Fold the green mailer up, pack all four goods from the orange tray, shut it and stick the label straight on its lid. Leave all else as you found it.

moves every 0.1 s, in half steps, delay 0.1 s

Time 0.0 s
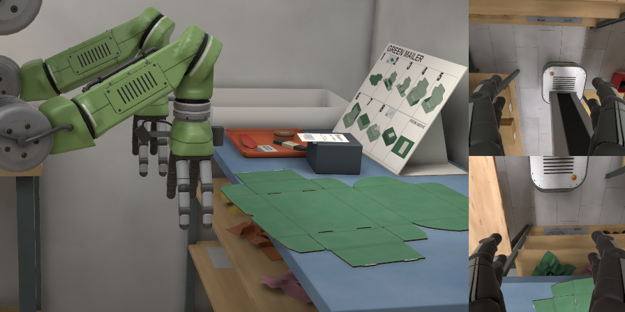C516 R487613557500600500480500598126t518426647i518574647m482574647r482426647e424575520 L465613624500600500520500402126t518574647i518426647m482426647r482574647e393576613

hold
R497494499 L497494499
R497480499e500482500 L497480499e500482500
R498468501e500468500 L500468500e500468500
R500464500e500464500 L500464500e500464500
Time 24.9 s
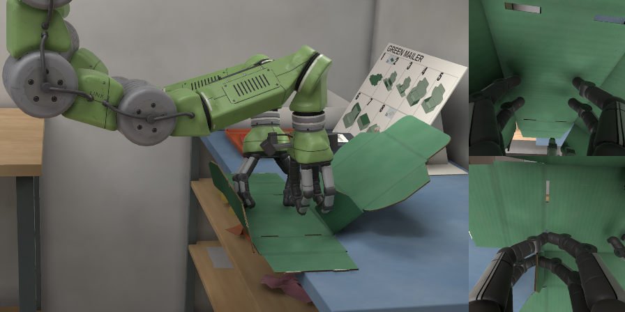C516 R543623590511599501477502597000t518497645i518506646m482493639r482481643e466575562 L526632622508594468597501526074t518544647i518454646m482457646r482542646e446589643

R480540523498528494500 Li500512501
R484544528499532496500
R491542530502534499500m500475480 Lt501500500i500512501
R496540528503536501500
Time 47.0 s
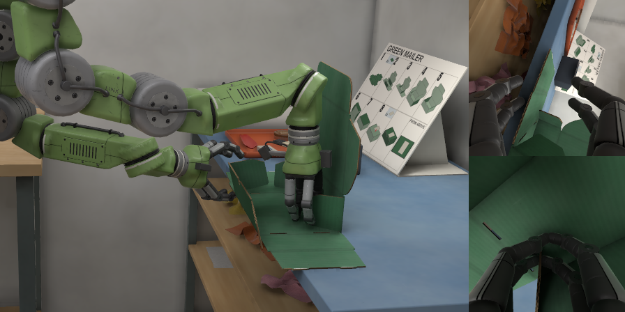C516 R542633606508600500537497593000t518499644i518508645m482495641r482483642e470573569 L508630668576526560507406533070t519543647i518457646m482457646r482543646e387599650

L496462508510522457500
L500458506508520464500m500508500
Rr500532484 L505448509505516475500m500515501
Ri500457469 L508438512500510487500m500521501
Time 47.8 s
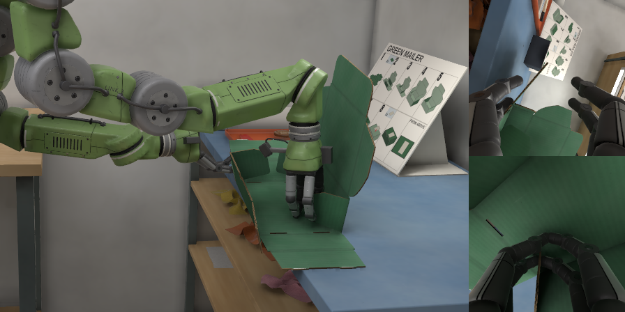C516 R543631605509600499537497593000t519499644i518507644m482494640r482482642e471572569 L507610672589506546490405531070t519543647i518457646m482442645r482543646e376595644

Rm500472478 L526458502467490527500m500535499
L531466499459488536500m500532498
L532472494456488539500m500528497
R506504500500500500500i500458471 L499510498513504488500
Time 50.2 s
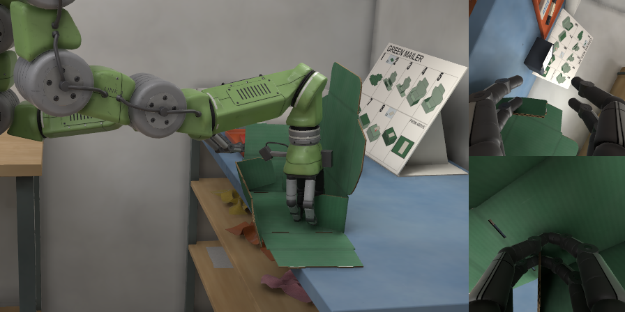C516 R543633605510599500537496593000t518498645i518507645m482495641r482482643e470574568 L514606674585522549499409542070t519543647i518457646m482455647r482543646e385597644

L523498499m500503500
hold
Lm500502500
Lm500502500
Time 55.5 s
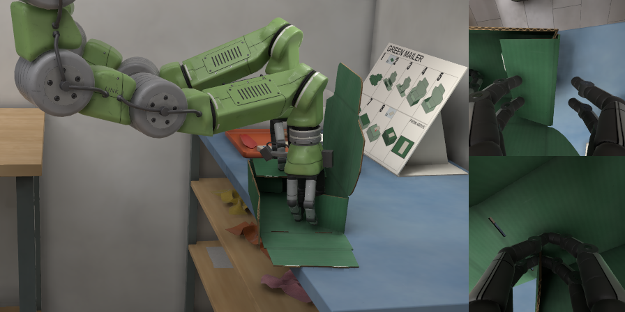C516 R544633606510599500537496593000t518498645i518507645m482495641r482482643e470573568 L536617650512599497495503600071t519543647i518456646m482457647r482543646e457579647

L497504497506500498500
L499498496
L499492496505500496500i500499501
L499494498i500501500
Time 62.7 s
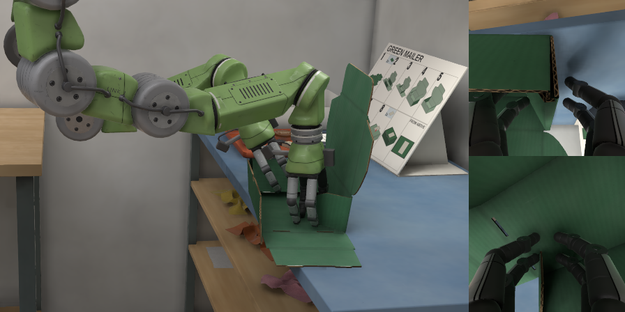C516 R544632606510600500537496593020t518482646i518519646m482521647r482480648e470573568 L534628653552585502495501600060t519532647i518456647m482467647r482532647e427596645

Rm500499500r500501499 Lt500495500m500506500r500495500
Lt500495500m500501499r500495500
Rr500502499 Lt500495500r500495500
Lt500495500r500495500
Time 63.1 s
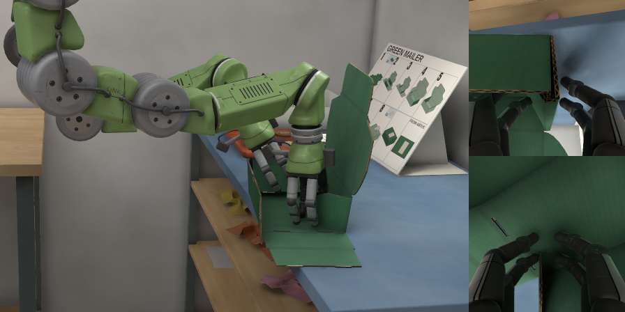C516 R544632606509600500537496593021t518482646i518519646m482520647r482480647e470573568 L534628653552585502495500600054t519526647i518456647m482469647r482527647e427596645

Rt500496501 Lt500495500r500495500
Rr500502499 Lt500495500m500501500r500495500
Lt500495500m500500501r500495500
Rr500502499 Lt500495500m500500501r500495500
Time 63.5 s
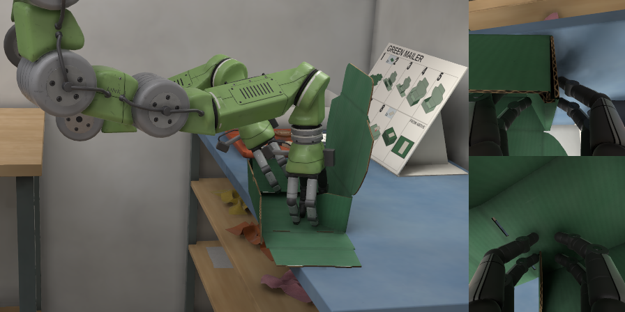C516 R544632606509600500537496593022t518481646i518519646m482519647r482480647e470573568 L534628653552585502495500600048t519519647i518456647m482469647r482521647e427596645

Rr500502500 Lt500495500m500501500r500495500
Lt500495500m500500499r500495500
Lt500495500r500495500
Lt500495500r500495500
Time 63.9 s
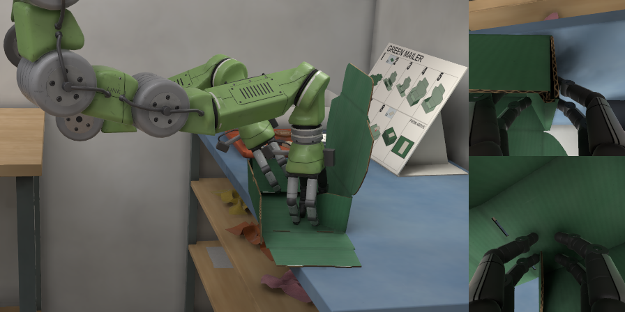C516 R544632606509600500537496593022t518481646i518519646m482519647r482481647e470573568 L534628653552585502495500600042t519514647i518456647m482468647r482516647e427596645

Lt500500499r500495500
R494480495498498501500t501497501 Lt500497499i500504500m500504500r500497499
R489452491 Lt500484492i500526496m500523494r500479490
R491426499500498500500t500501500 Lt500473485i500544488m500540484r500465477
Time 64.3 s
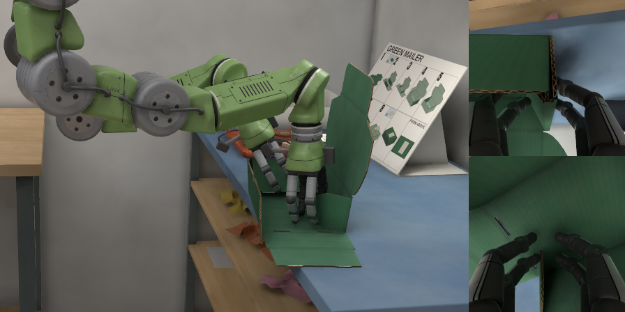C516 R543628605509600500536497593025t519478647i518519646m482519647r482482647e470572568 L534628653552585502495500600035t519510646i518459646m482471646r482511646e427596645

R495414512503496501500t500503500r500499500 L497498499499500498500t500470480i500549482m500545477r500459470
R501424537509486501500t499503499 Lt500479486i500534487m500539479r500467476
R506448565517476501500 Lt500481489i500527489m500537479r500469478
R509466583523470501500 Lt500482490i500526490m500537480r500470479
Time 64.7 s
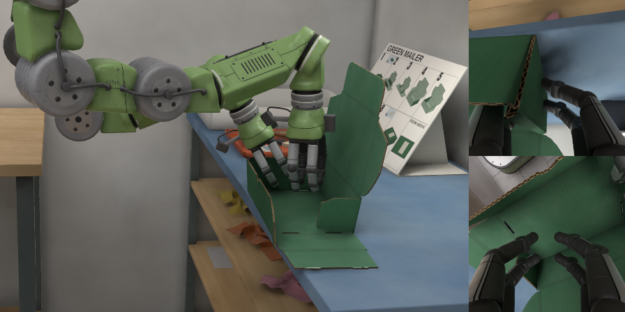C516 R543614612508599507528491596022t518481647i518519646m482519647r482481647e472565570 L534628653553585502495501600003t519498640i518479643m482482643r482500641e427596645

R509472589525470500500 Lt500487494i500517494m500529486r500477486
R509472589525468500500 Li500518493m500530486r500477486
R509472587525468500500 Lt500485490i500524490m500534482r500473482
R507476590523472499500 Lt500483489i500526489m500536480r500471480
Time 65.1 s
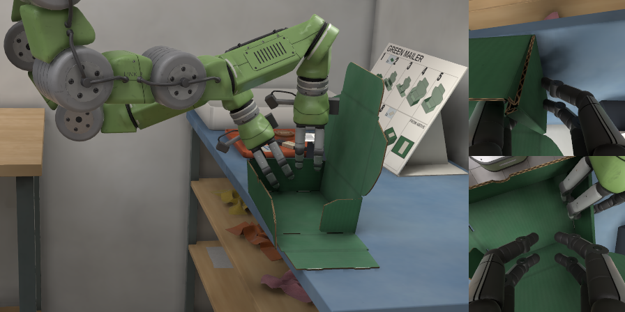C516 R545609632504597525506475597022t518481646i518519646m482519647r482481647e478561576 L534628653553585502495501600003t519497642i518478644m482481644r482500642e427596645

R504484593520476498500 Lt500489494i500517494m500529487r500478487
R501496598515484500500 Lt500490495i500515495m500527488r500480488
R496510602506492500500 Li500516494m500528487
R494512575 Lr500479487
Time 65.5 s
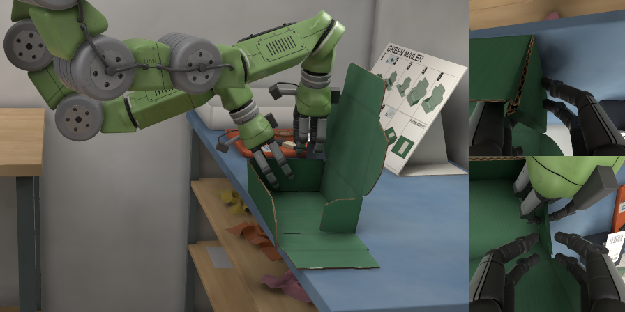C516 R546608652499594534495466594022t518481646i518519646m482519647r482481647e484555586 L534628653553585502495501600004t519497643i518477644m482481644r482500643e427596645

R496506535
R497500505 Lt499489493i500518493m500529485r500478486
Lt499490494i500516494m500528486r500480487
hold
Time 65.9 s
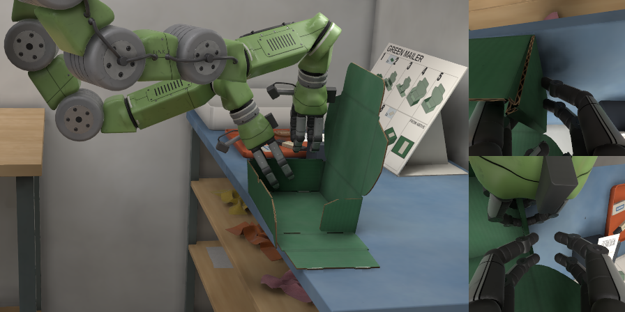C516 R545609657500594534494466594022t518481646i518519646m482519647r482481647e484554588 L534628653553585502495501600004t518497642i518477644m482481644r482500642e427596645

L499498498
hold
R497498497 L498498501
L496496499
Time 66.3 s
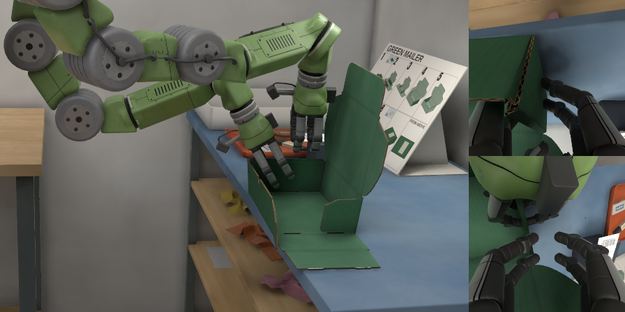C516 R545609657500594534494466594022t518481646i518519646m482519647r482481647e484554588 L534628653553585502495501600004t518497643i518477644m482481644r482500642e427596645

hold
hold
hold
R498510488 Lt500494496i500513495m500524489r500484491
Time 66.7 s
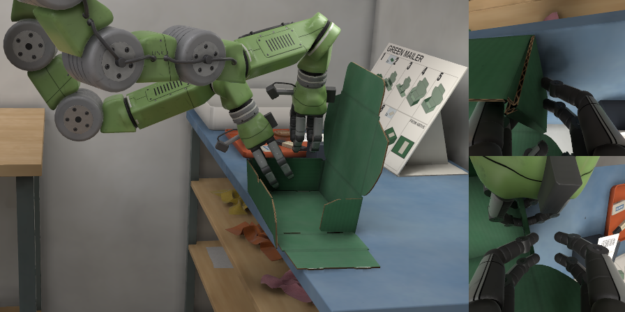C516 R545609656500594534494466594022t518481646i518519646m482519647r482481647e484554588 L534628653553585502495501600004t518497643i518477644m482481644r482500642e427596645

R500520479 Lt500498499i500507497m500518492r500490495
R498524482 Lt500501501i500502499m500514495r500494498
R500518492 Lt500502501i500499500m500511496r500497499
R497518497 Lt500502501i500497500m500509497r500498500
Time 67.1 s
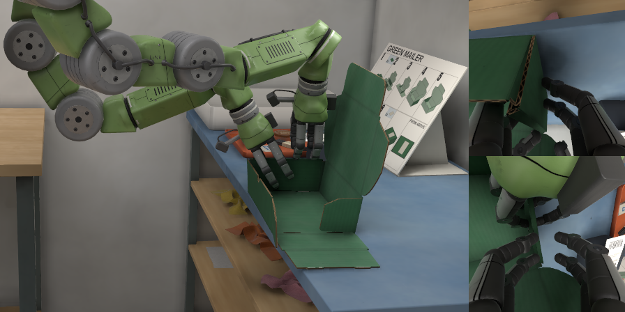C516 R546613654500594534494466594021t518482646i518519646m482519647r482481647e483557586 L534628653553585502495501600007t518499644i518477644m482481645r482502644e427596645

R497516497 Lt500502501i500496501m500508497
R497520497t500497502 Li500497501m500505498r500497499
R497522497 Li500497501m500503498r500497498
Rt500494503 Lm500502499r500497498
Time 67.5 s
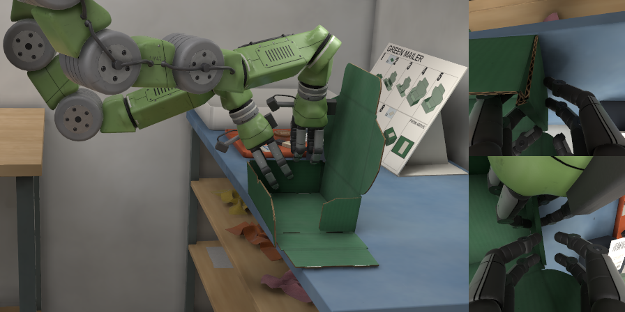C516 R546615653500594534494466594016t518487644i518519646m482519647r482481647e484558586 L534628653553585502495501600013t518502645i518473645m482482644r482505646e427596645

Rt500491504 Lt500500499i500498501m500501500
Rt500489504 Lt500497500i500501500m500504500r500493498
Rt500488505
Rt500487505 Lm500504499
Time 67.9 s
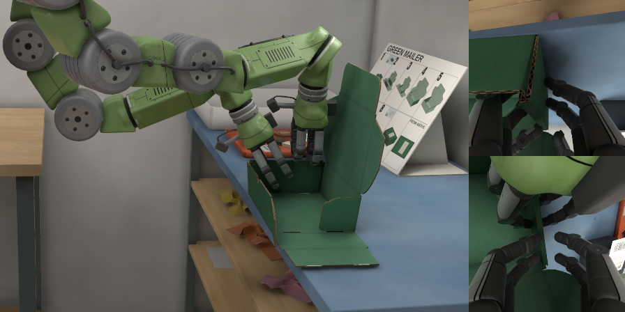C516 R546615653500594534494466594016t518486644i518519646m482519647r482481647e484558586 L534628653553585502495501600013t518502646i518473645m482482645r482505646e427596645

Rt500486505 Lt500496499i500502500m500505499r500493497
R496518499t500486505 Lt500496498i500503499m500506498r500491496
R496524499t500487504 Li500504499m500507497
R499510498t500502499 Lm500508497
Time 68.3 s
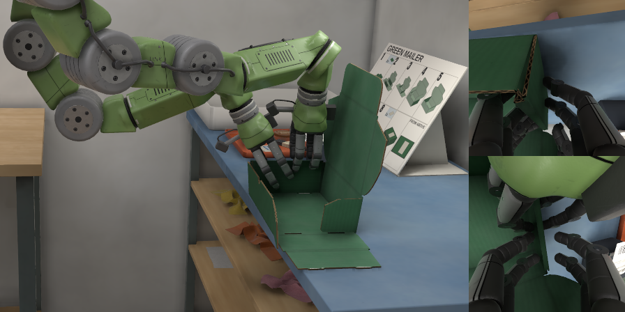C516 R546618653499594534494466594030t518473649i518519646m482519647r482481647e484559586 L534628653553585502495501600008t518500645i518475645m482481645r482503646e427596645

R495506497t500507498
R495500497t500509497
Rt500508497
Rt500506498 Lt500499499i500499500m500506498r500494497
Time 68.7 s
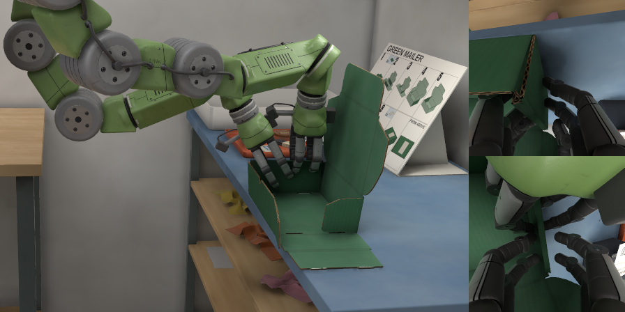C516 R545619653500594534494466594023t518480647i518519646m482519647r482481647e483560586 L534628653553585502495501600007t518500645i518476645m482481645r482503646e427596645

R499500498 Lt500500501i500497501m500504499r500496498
R499502498 L499500498t500499500
R497506499 Lt500499500
R497504499
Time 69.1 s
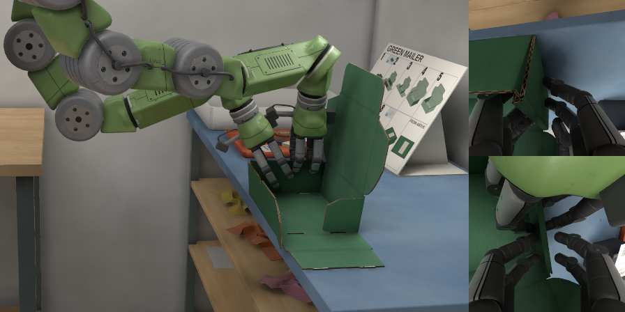C516 R546620653500594534494466594021t518482646i518519646m482519647r482481647e483560586 L534628653553585502495501600010t518500646i518474645m482481645r482504646e427596645

Lt500499499m500505499r500494497
R497500499 Lt500498498i500501499m500506498r500493496
Lt500497498i500503499m500507498r500491496
R497498499502498499500t500501500 Lt500494497i500508498m500511496r500487493
R496482495502486499500t501500500 Lt500485491i500522492m500525489r500474484
R497464490500476500500 Lt500476483i500535483m500538477r500462470
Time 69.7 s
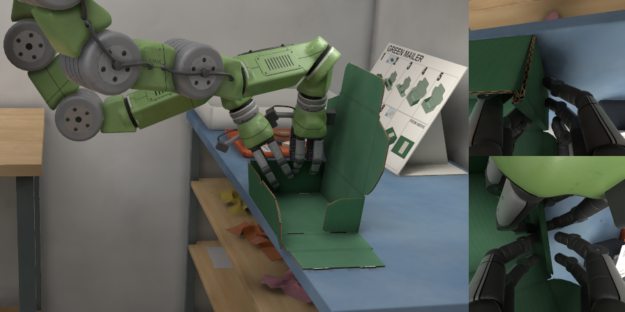C516 R545620653499594534493466594020t518483646i518519646m482519647r482481647e483560585 L534628653553585502495501600006t518499645i518477644m482482645r482503645e427596645

R496448495500482500500 Lt500482488i500527488m500532483r500468477
R497448503t500499501 Lt500485490i500524490m500530485r500471480
R494464514t499498501 Lt500482488i500528487m500534481r500468476
R494484521 Lt500486492i500522491m500528486r500473482
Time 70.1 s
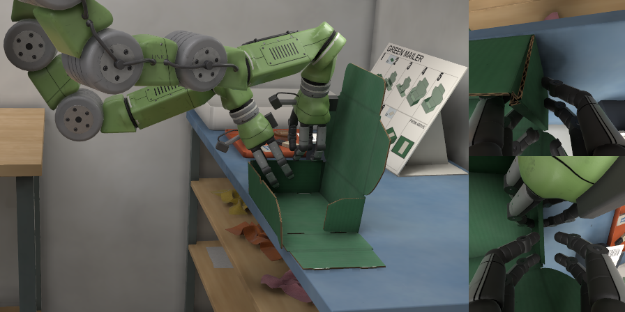C516 R545610653496594534483466592021t519482646i518519646m482519647r482481647e485555587 L534628653553585502495501600003t519498644i518478644m482482644r482501645e427596645

R495498516
hold
hold
hold
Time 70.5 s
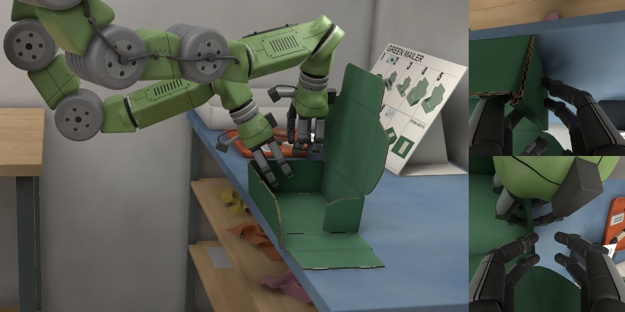C516 R545610656496594534483466592022t518481647i518519646m482519647r482481647e485554588 L534628653553585502495501600004t519498644i518478644m482482644r482501645e427596645

hold
R497498497
L497498499
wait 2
R498506494 Lt500491495i500515494m500522491r500480488
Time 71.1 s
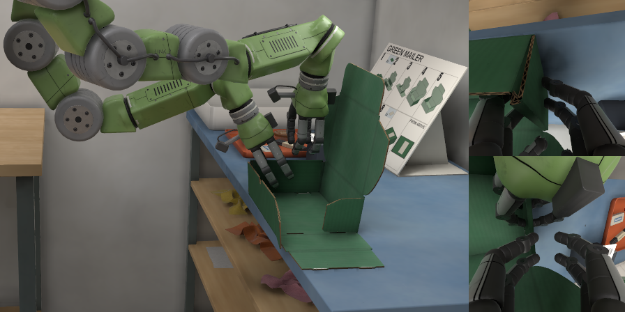C516 R544610656496594534483466592022t518481647i518519646m482519647r482481647e485554588 L534628653553585502495501600004t519498644i518478644m482482644r482501645e427596645

R500512492 Lt500495498i500510497m500517494r500485492
R498518494 Lt500497499i500507498m500513496r500488494
R499516496 Lt500498499i500504498m500511496r500490495
R497516497 Lt500498499i500502499m500509497r500492496
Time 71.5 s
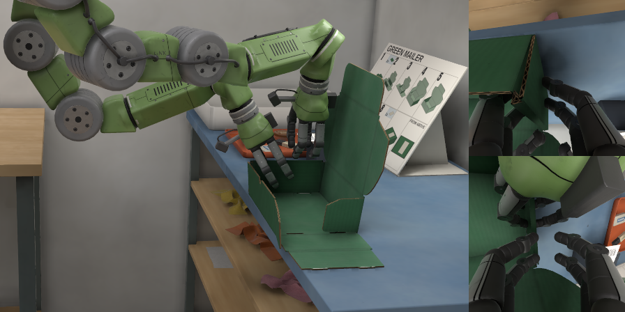C516 R545613655496594534483466592022t518481647i518519646m482519647r482481647e485555588 L534628653553585502495501600005t519499645i518478644m482482645r482502645e427596645

R497516497 Lt500499499i500501499m500507498r500493496
R497522499 Li500500499m500506498
R497526499 Li500501500r500491496
R497526499t500495502 Lt500497499i500502500m500507498r500490495
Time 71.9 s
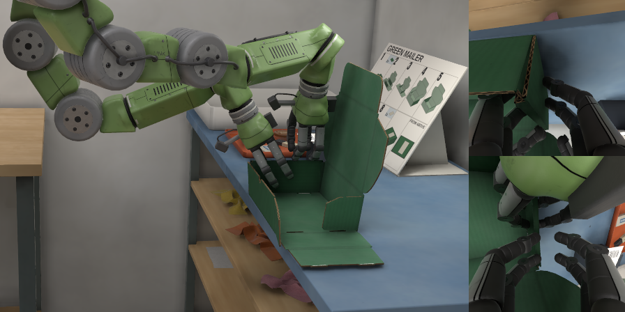C516 R545614655496594534483466592018t519485645i518519646m482519647r482484645e485555588 L534628653553585502495500600007t519500645i518477644m482482645r482504646e427596645

Rr500495502 Lr500489495
Rt500491504r500493503
Rt500490504r500491503 Li500502499m500506498
R496516499t499489504r500490504e494516495 L499498496t500495497i500506498m500510496r500485492
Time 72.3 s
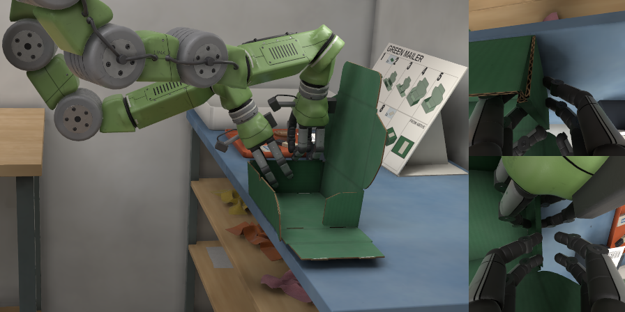C516 R545614655496594534483466592016t519487644i518519646m482519647r482486644e486555588 L534628653553585502495501600007t519500646i518477644m482482645r482504646e427596645

R495486497500498500500t499488505r500489504e497506497 Lt500485491i500521492m500524489r500472482
R493456492499494498500t499488505r500489504 Lt500476483i500534482m500538477r500461468
R493452456491482492500t500495502 Lt500479486i500531485m500536479r500465473
R490468415483472486500t500504498r500502499 Lt500486491i500523490m500529485r500473481
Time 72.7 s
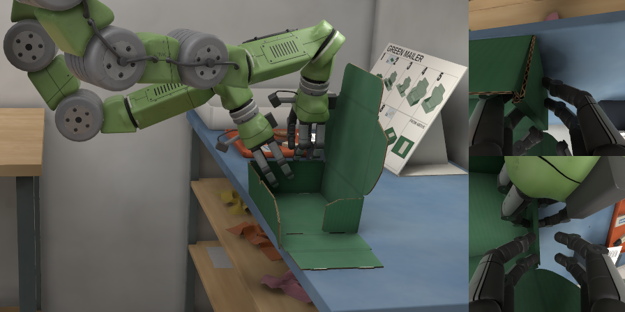C516 R545609654496594533480467592028t518475649i518519646m482519647r482476648e484555586 L534628653553585502495501600003t519498644i518478643m482482645r482501645e427597645

R489484392476464482500t500506498r500505498 Lt500487492i500522491m500528486r500474482
R492488387474462483500t500505498r500506498
R492490389474462483500 Lr500473482
R492492389474464483500
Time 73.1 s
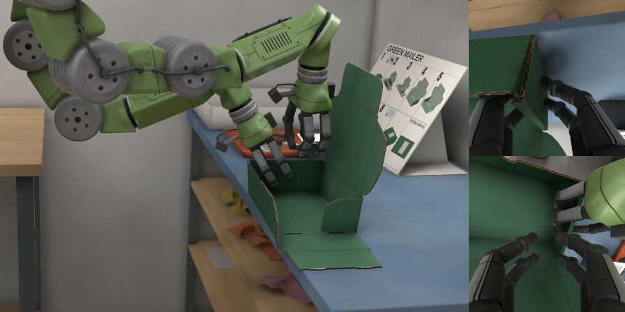C516 R543606632502598517454485588023t518480647i518519646m482519647r482480647e478560578 L533627653553585502495501600004t519498644i518478643m482482645r482501645e427596645

R485494392474462485500
R474496397477458486500
R457500402483452493500
R440504410489448497500 L495498497
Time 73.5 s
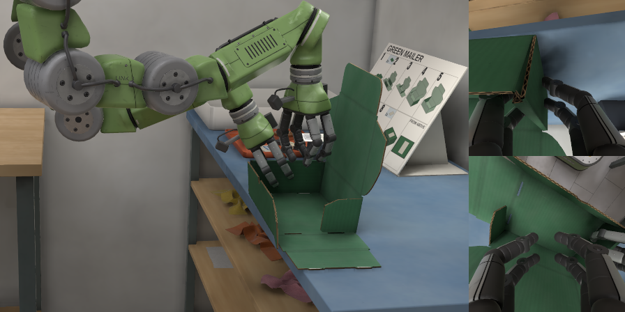C516 R540605610510599504431504572022t518480647i518519646m482519647r482481647e469567569 L534628653553585502495501600004t519498644i518478643m482482645r482501645e427596645

R431506415492444500500 L482498495
R427508416492444502500 L468498493
R427508416492444502500e428512449 L460500492t500485491i500525489m500530484r500471480e484502497
R426508418492444502500 L460500492t500483489i500529486m500534481r500468476e467506496
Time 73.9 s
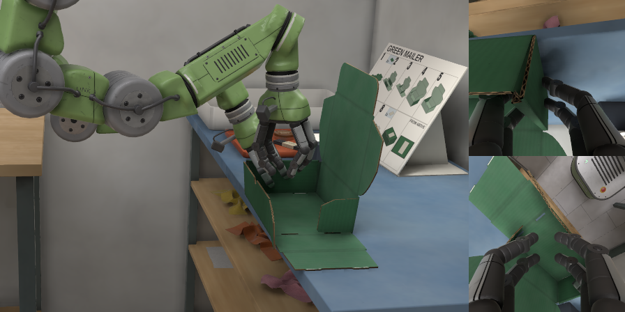C516 R527606593510599503409508540022t518481647i518519646m482519647r482481647e454573558 L530628652553585502495501600004t519498644i518478643m482482645r482501645e422597644

R426506418492444502500 L458500492t499480487i500533483m500538477r500465472e463504497
R427508416492442502500 L460500492t499485491i500526488m500531483r500471479e463500497
R427508416492442502500e425510463 L475498495t500486492i500525489m500530484r500471480
R432508423492448502500e428506470 L491498499t500487492i500523489m500529485r500473481
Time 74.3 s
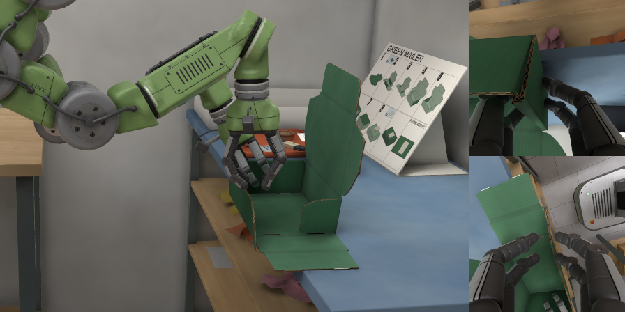C516 R512608576509600502400509501022t518481647i518519646m482519647r482481647e438576549 L522628650553585502495501600003t518498644i518479643m482482645r482501645e415598644

R455504451494466502500e453500483 L498500501500498500500t500487493i500522490m500528486r500473482
hold
R497500497 L500498500500500500500
hold
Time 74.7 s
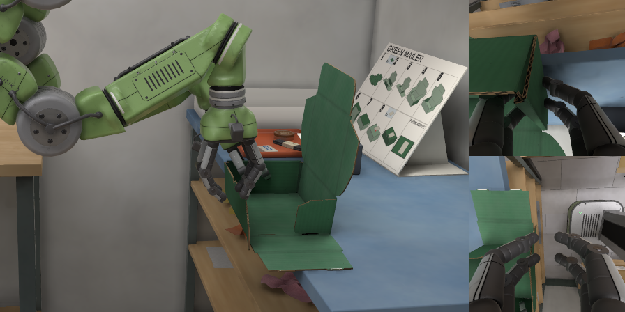C516 R505609568508600502402508480022t518481647i518519646m482519647r482481647e432576547 L521628650553585503494501600004t519499645i518479643m482482645r482501645e415598644

R497500499501500502500
hold
hold
hold
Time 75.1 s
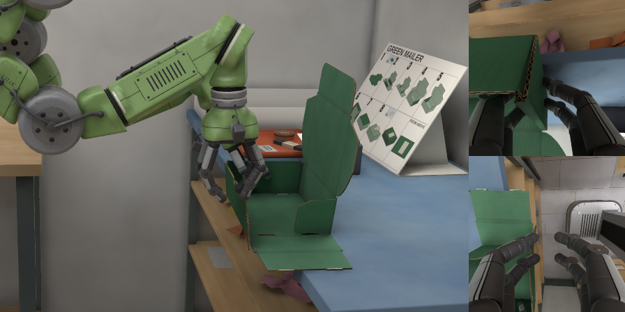C516 R505609567507600502402507480022t518481647i518519646m482519647r482481647e432576547 L521628650553585502495500600004t519499645i518479643m482482645r482501645e415598644

hold
L498500501
L499500503
hold
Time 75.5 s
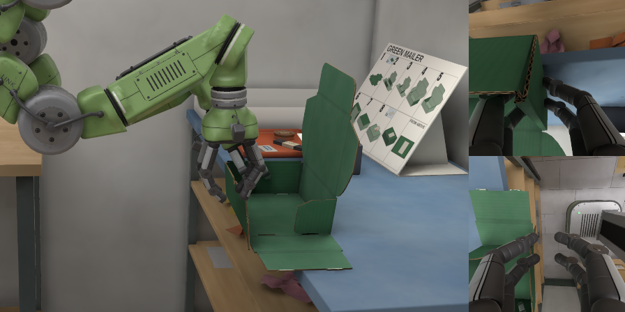C516 R505609567507600502402507480022t518481647i518519646m482519647r482481647e432576547 L522628650553585502495501600004t519499645i518479643m482482645r482501645e415598644

hold
L497498499
hold
L498498492500494500500t500493496i500512495m500515494r500486492
L495498483500484500500t500499500i500501500m500501500r500499500
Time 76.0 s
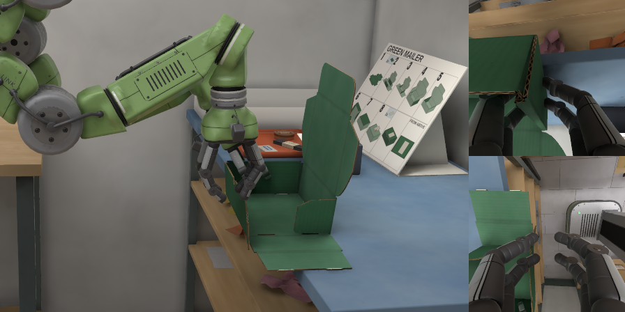C516 R505609567507600502402507480022t518481647i518519646m482519647r482481647e432576547 L521628650553585503493500600004t519499645i518479643m482482645r482501645e415598644

L494498481499482498500t500501500i500499500m500499500r500501500
L496498489t500501500i500498500m500499500r500502500
L497480497500496500500t500502500i500498500m500499500
L498446501t500502500i500498500m500499500r500502500
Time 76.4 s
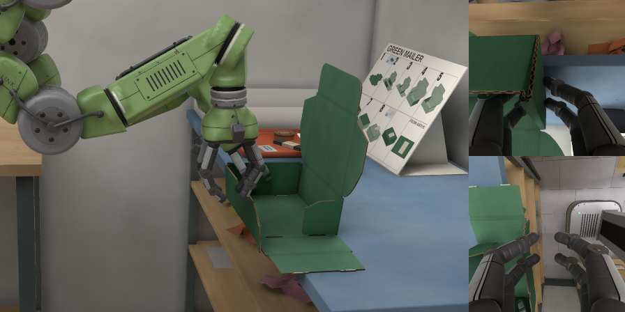C516 R505609567507600502402507480022t518481647i518519646m482519647r482481647e432576547 L521627648552585508485500599009t519501646i518476644m482479645r482504645e415598644

L500418500t500515500i500490501m500491500r500513500
L500408500t500524500i500483502m500484500r500521501
R496510499 L497420499t500526501i500480503m500481501r500524501
R491528497500502500500e486514496 L497440499i500486502m500488501
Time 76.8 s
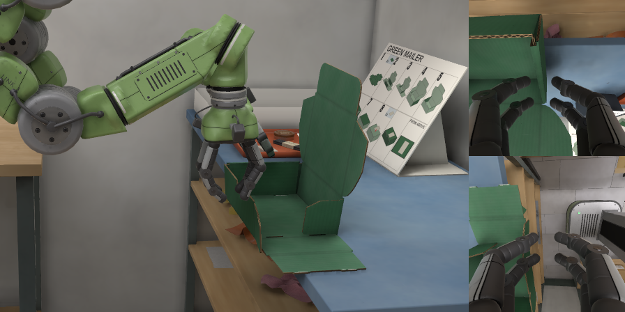C516 R504609567507600502402507480022t518481647i518519646m482519647r482481647e432577547 L521610648553585508485500599045t519523646i518462646m482466646r482521646e421594643

R486542496500504500500e477518495 L503466489497500511500i500494501m500495501e515492500
R484546495499504498500 L509486470495502531500i500500499m500501500r500504500
R486548494499504498500 L517500455493502546500i500503500m500503500
R488548495500504500500 L521502447493500550500i500504500m500505500
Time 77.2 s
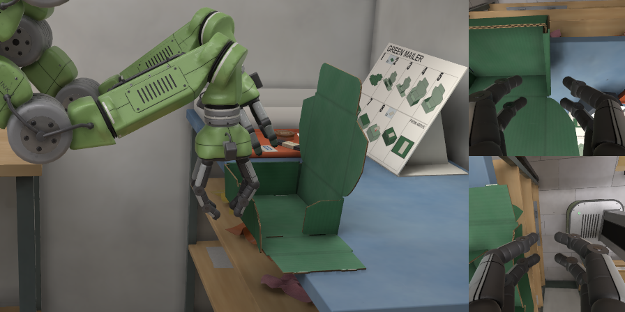C516 R502619566508600501402508483022t518481647i518519646m482519647r482481647e427581546 L522606643537593505485501599057t519530647i518457646m482462647r482530646e434588643

R492548496 L519504448494500548500i500504500m500505500
R499546498 L518504450492500549500i500505500m500505500
R502536499 L513522454494500540500i500505500m500505500
R501516502 L510550459495500525500i500505500
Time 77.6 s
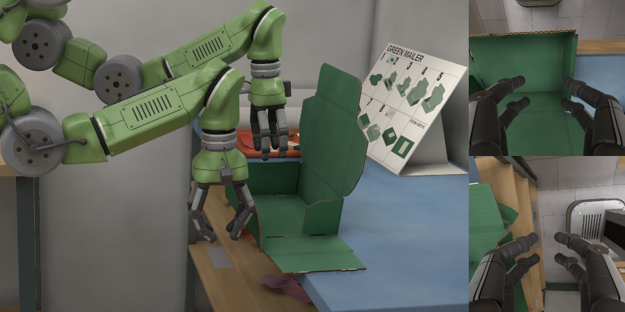C516 R502628566507600501402507484022t518481647i518519646m482519647r482481647e425585545 L526608632504600501485500599052t519530647i518462646m482467647r482530646e452574639

L508576464i500505500
R496498501 L506588467i500505500
L503586476i500505500
L500570487499500498500
